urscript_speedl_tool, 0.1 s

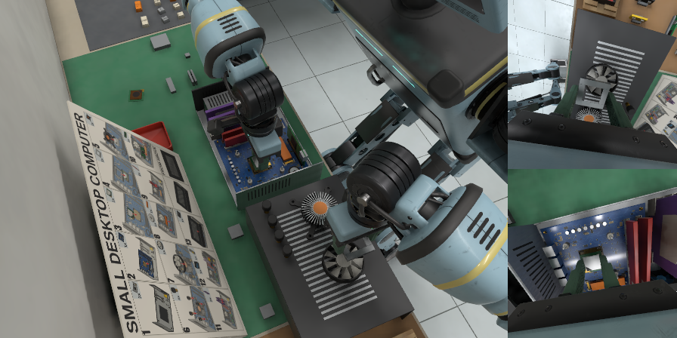R -5 803 508, 0 100 0, -37 0 93, 28. L 153 696 276, 0 100 0, -93 0 -37, 50. Base. Camera 1641, -2 86 51, 100 2 0

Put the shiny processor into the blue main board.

speedl(in_tool([0.006, 0.002, 0.012, 0.00, 0.00, 0.00]), a=5) # right
rq_move(207) # right
speedl(in_tool([0.000, 0.000, 0.000, 0.00, 0.00, 0.00]), a=5) # left
rq_move(153) # left
set_base([0.000, 0.000, 0.00])
